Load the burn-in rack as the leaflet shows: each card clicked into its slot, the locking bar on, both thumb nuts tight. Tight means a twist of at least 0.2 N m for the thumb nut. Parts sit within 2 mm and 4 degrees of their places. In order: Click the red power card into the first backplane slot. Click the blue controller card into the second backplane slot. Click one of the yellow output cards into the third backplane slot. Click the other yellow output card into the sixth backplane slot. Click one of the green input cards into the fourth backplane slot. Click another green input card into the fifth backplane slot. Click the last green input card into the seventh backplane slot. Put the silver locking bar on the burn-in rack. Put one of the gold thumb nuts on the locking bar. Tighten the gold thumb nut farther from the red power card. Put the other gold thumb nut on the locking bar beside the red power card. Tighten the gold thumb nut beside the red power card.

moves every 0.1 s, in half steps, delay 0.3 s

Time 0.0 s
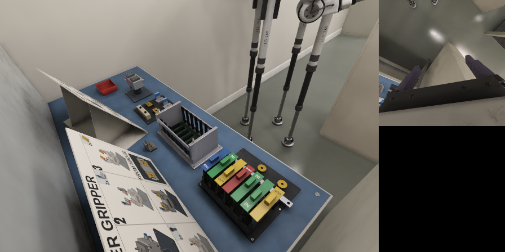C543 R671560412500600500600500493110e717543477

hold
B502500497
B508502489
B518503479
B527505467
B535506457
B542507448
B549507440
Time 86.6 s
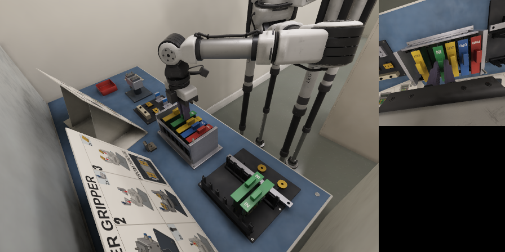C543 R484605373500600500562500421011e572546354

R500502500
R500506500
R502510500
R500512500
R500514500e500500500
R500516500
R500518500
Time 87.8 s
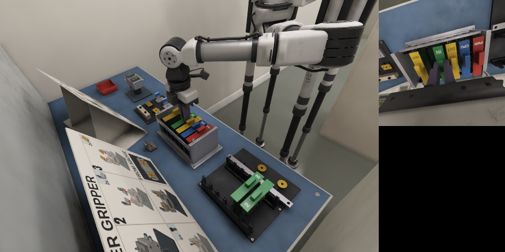C543 R484607373500600499562500421011e572547354

R500526500
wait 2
R500522500
R500516500
R500512500
R500506500
R500504500
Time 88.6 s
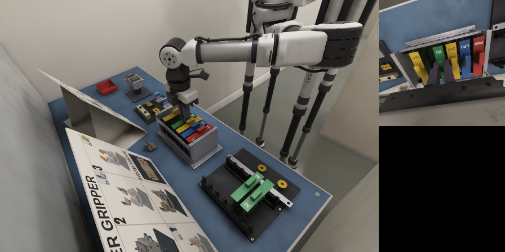C543 R484607373500600499562500421011e572547354

hold
hold
R500500500500500500500
hold
hold
hold
R500500500500500500515
R500500500500500500505
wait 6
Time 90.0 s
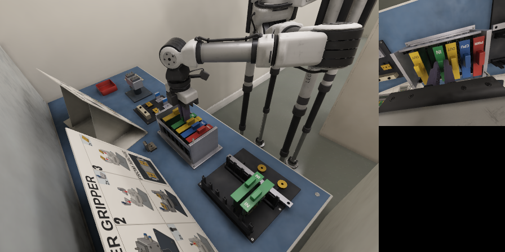C543 R484607373500600499562500421011e572547354

hold
hold
R500496500
R500486500
R503470492502500498500
R512448479
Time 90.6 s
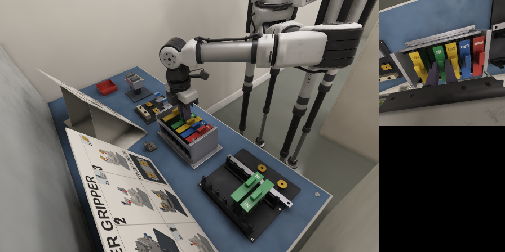C543 R484607373500600499562500421016e572547354

R526444461500500500500
R541462440e550486507
R550488425
R553500417
R553502417e552512507
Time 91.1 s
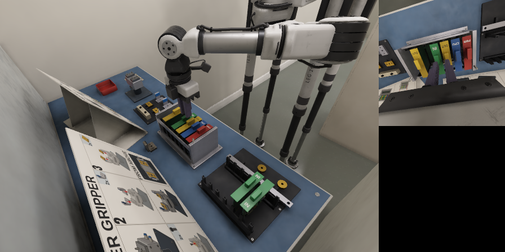C543 R486598368500600500562500421016e576544355

R553502417
R551502417e539508508
R547502414
R549502417
R553502419e528506505
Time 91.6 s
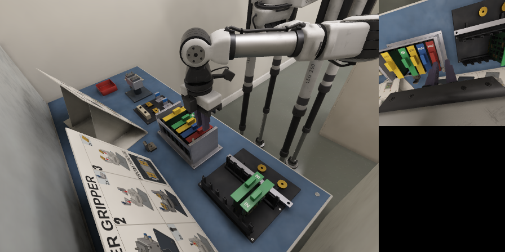C543 R500597348500600500562500421016e590546357

R555500421
R553500419
R551504419e512508503
R549514421
R541522434
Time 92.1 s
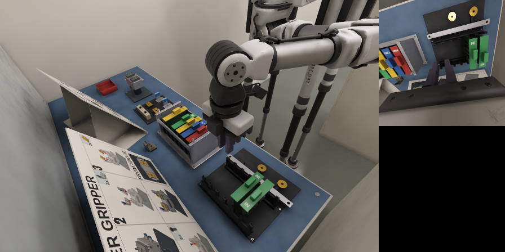C543 R514597326500600500562500421016e597548358

R524530462
R507526487e502508498
R500514498
R500504500
hold
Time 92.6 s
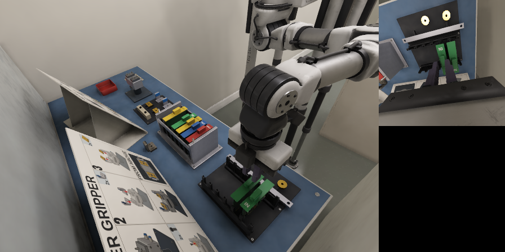C543 R525601309500600501562500421016e600553358

hold
R500502500
R498504498
R496508496
hold
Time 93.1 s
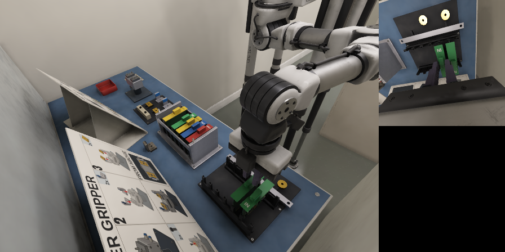C543 R525603309500600500562500421016e600553358

R498506500
R500508500
R500512500
R500514500
R498512500
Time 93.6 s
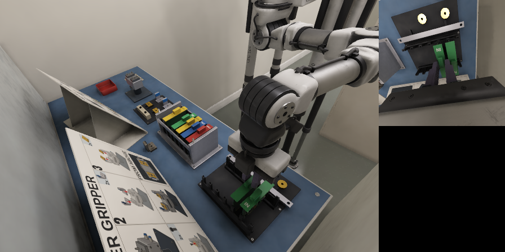C543 R524604308500600500562500421016e599554358

R498510500
R498510500
R500508500
hold
R500502500
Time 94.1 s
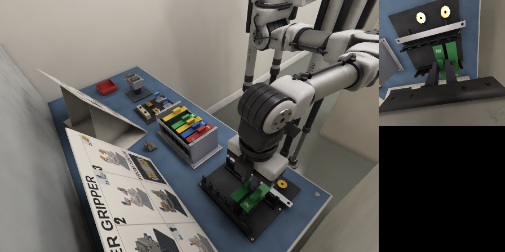C543 R524607308500600500562500421016e599555358

hold
hold
R500502500500500500484
hold
hold
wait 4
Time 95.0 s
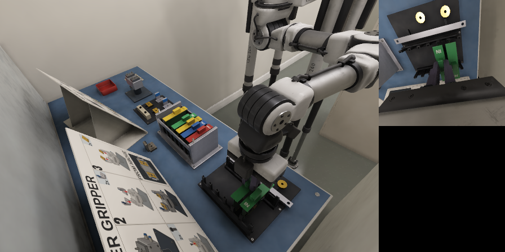C543 R524608308500600500562500421012e599556358

hold
R500490500
R500472500
R500442500e496466504
R500420498
R500410498
R500412498e485456506
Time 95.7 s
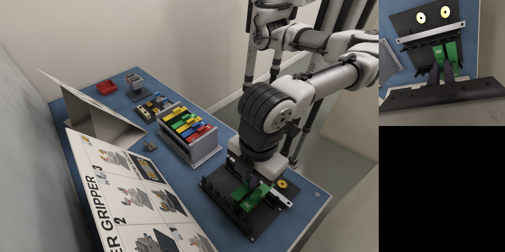C543 R524607308500600500562500421011e599555358

R500414498
R496418504
R483438526
R468458551e495472508
R459478568
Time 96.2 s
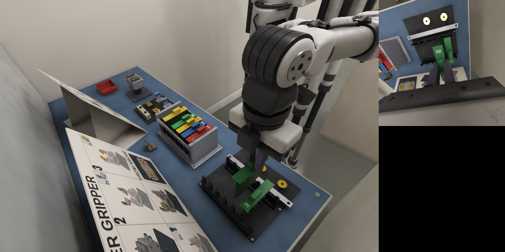C543 R524584308500600500562500421011e596544359

R456490576e497486506
R455498580
R453498580e492490501
R452498577
R452500575e480488500
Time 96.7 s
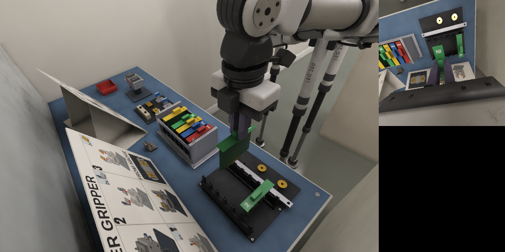C543 R516574321500600499562499421011e594538361

R454502576
R456500576
R456500576e474486499
R454500576
R454500574
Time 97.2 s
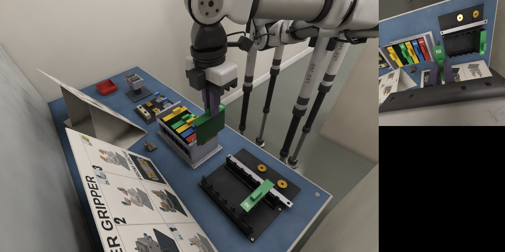C543 R504574341500600499562499421011e590535361

R454500574502500502500e462486500
R456498574
R456498576
R456504576e447510492
R458514570e445522488
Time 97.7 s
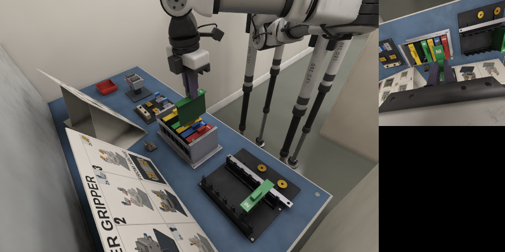C543 R492574360500600500562500421011e581531360

R469542547498502504500
R481566524495502508500
R493562507495500508500
R496540500
R498518498
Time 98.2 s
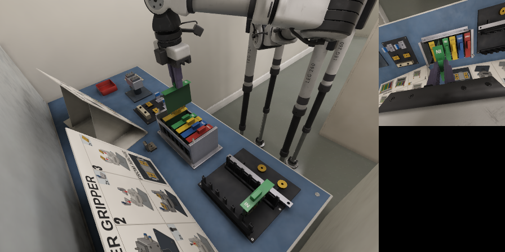C543 R481578378499600499561500421011e569533358

R500506500
hold
hold
hold
R500504498
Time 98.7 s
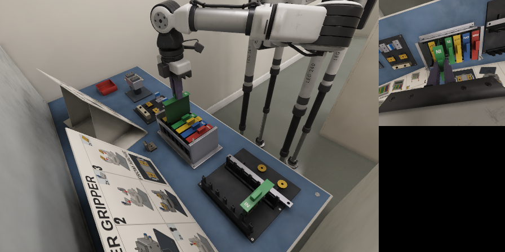C543 R480587379496600497561500421011e569538357

R498508496
R498510496500500498500
R500510498e498498502
R500510500
R500508500
R500506500
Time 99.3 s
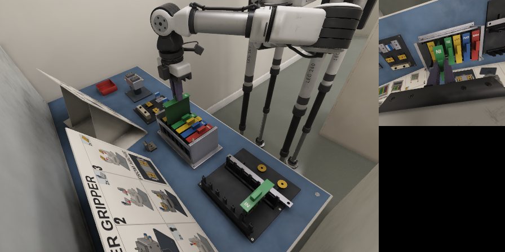C543 R480589378496600497561500421011e569539356

R504504500
R504502502
R502502500
R500502498500500498500
R498504496502500496500
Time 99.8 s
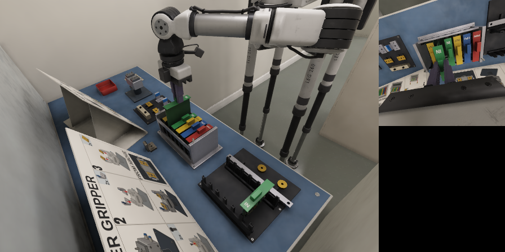C543 R480591378496600497561500421011e569539356

R498506496503500494500
R498508496
R498510496500500496500
R498512496
R498512498500500498500
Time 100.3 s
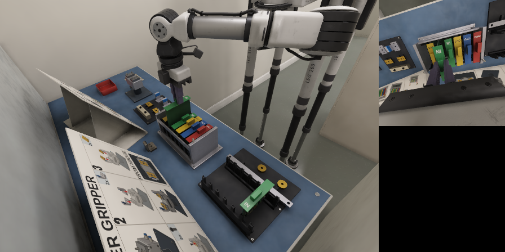C543 R480592378499600500562500421011e568540356

R500510500
R500510500
R500512500
R498512500
R498512500
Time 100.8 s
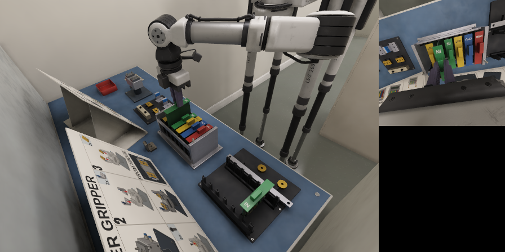C543 R479594378500600500562500421011e567542356

R498512500
R498512500e500500500
R498512498
R500512500
R500512500
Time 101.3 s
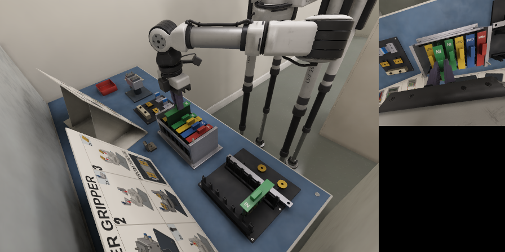C543 R479598378500600500562500421011e566543355

R498512500
R498512500
R498512500
R498514500
R498512498
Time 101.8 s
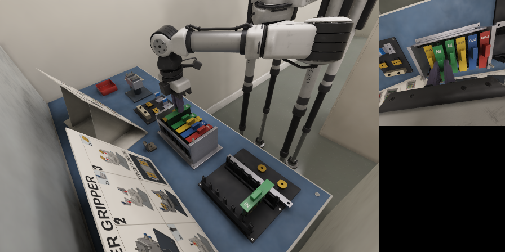C543 R479601378500600500562500421011e566544355

R498512498
R500512498
R500512498
hold
hold
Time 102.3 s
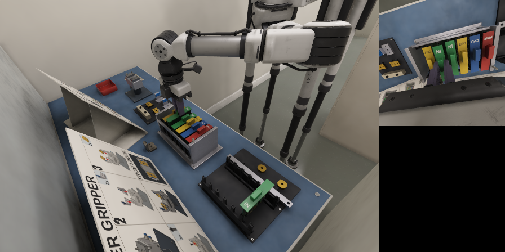C543 R479604378501600500562500421011e566546355

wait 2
R498504498
R498506498
R498510498
R498512498
R498514498
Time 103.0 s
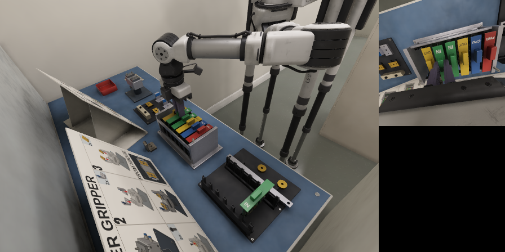C543 R479605378500600500562500421011e566547354

R498516500
R498520498e500502500
R498520498
R498520498
R498518500
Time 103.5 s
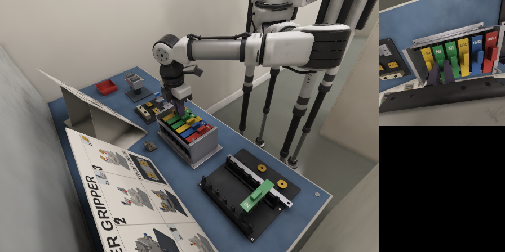C543 R479606378500600500562500421011e566547354

R500520498
R500522498
hold
R500520498
R500516498
